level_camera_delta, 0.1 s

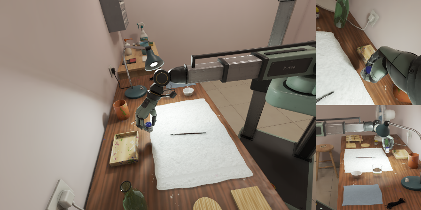R -110 482 510, -2 100 4, -82 0 -58, 25, tips 15 26 124, 21 65 126, 3 66 125, -12 60 122. Camera 567, -8 58 81, 99 14 0

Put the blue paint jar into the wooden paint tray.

R426504462498500499485t501514497i499492498m500495498r500501500
